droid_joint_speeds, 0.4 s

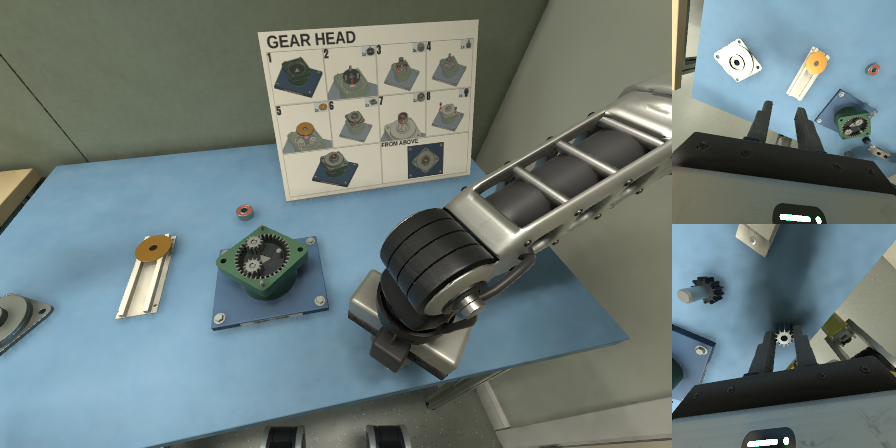R joints 99 25 -111 140 -97 73 -30, 229 -73 21, 0 0 -100, -58 -81 0, 26. L joints 113 82 -82 117 108 -115 65, 319 365 226, 0 0 -100, 43 -90 0, 33. Torso joints 386. Base. Camera 118 -1 396, 66 0 -75, -1 -100 0

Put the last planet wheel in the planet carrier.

[0.08, 0.00, 0.11, 0.00, 0.16, 0.04, -0.03, 1.00, 0.00, 0.00, 0.00, 0.00, 0.00, 0.00, 0.00, 0.70, 0.000, 0.000, 0.000, 0.000]
